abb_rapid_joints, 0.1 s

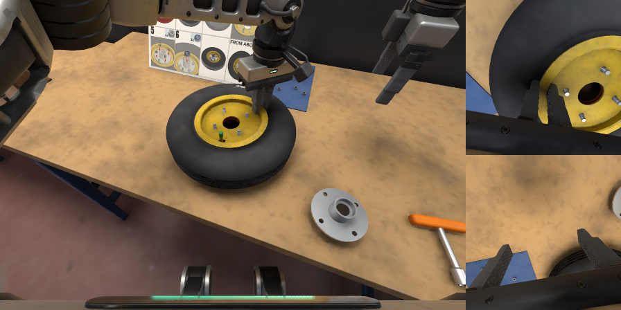R joints 95 56 -79 94 94 -105 149, 461 -301 181, 0 0 -100, -94 34 0, 96. L joints 104 -9 -115 58 -63 78 84, 491 -67 92, -1 3 -100, -42 91 3, 13. Torso joints 345. Base. Head 0 54. Camera 114 0 408, 59 0 -81, 0 -100 0
T_ROB_R: MoveAbsJ [94.8,56.2,-79.3,94.2,93.5,-104.5,148.8], vmax, fine, tool0;
T_ROB_R: g_MoveTo 96.3;
T_ROB_L: MoveAbsJ [104.3,-8.5,-115.1,57.6,-63.0,77.7,84.3], vmax, fine, tool0;
T_ROB_L: g_MoveTo 12.8;
Set_torso [344.7];
Set_base [0.0,0.0,0.0];
Set_head [0.0,53.9];

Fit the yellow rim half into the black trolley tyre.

T_ROB_L: MoveAbsJ [104.5,-8.2,-115.1,58.3,-63.1,77.3,85.0], vmax, fine, tool0;
T_ROB_L: g_MoveTo 0.0;
Set_base [0.1,0.0,0.0];
